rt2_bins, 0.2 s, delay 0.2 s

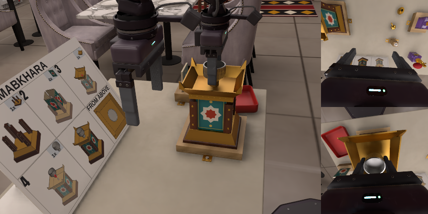R 419 76 954, 0 0 -100, -2 100 0, 53. L 495 332 1021, 0 0 -100, 0 100 0, 110. Camera 296 763 1296, 31 -79 -53, -94 -32 -8

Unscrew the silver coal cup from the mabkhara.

0 127 127 128 126 128 128 147 128 128 128 128 128 128 0
